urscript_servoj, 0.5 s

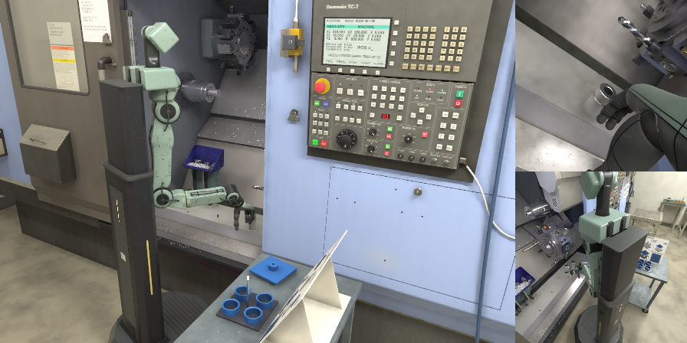R joints 22 -12 103 22 -62 -39, 468 -65 693, -1 0 -100, 98 21 -1, 79, tips 20 7 149, 30 105 150, 9 105 149, -13 48 79. Torso joints 644. Base. Camera -758 -1524 1688, 63 70 -34, 74 -67 2
servoj([0.3819, -0.2091, 1.8040, 0.3900, -1.0766, -0.6871])
rq_move(80)
set_thumb([0.020, 0.007, 0.149])
set_index([0.030, 0.105, 0.150])
set_middle([0.009, 0.105, 0.149])
set_ring([-0.013, 0.048, 0.079])
set_torso([0.644])
set_base([0.000, 0.000, 0.0000])

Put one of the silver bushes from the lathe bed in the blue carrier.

servoj([0.2329, -0.1724, 1.7825, 0.1073, -0.9723, -0.1786])
set_ring([-0.013, 0.048, 0.080])
set_base([0.000, 0.000, -0.0005])
